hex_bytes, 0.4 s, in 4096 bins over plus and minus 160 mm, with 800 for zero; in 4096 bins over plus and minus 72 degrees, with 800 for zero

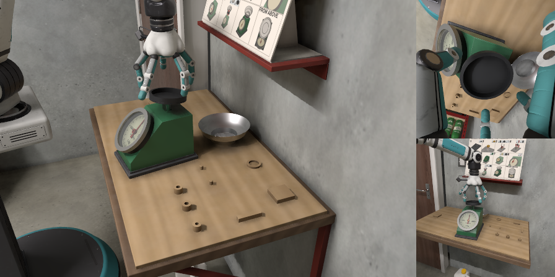R -117 376 951, 1 100 0, 99 -1 -14, 121, tips 0 -70 147, 111 -36 130, 40 55 146, -40 54 147, -110 -36 132. Base. Camera 604, -1 50 87, 100 1 0

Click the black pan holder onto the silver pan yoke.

80080080080080080055780087A7FF80F7FB7FC7C07A78028437A1800800800800800800800
